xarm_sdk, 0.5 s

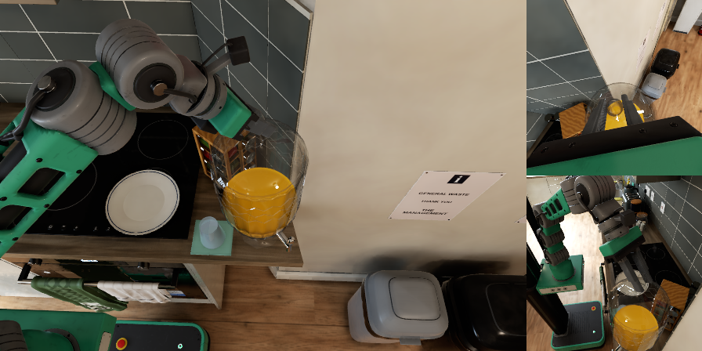R 445 -480 492, 38 -48 -79, -78 -63 0, 31. Camera 61 -498 938, 52 2 -85, 4 -100 0
arm.set_servo_cartesian([445.5, -479.7, 491.8, 179.9, -38.0, -51.1])
arm.set_gripper_position(240)

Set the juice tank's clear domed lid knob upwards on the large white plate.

arm.set_servo_cartesian([446.0, -479.6, 510.9, 179.9, -38.0, -51.1])
arm.set_gripper_position(0)
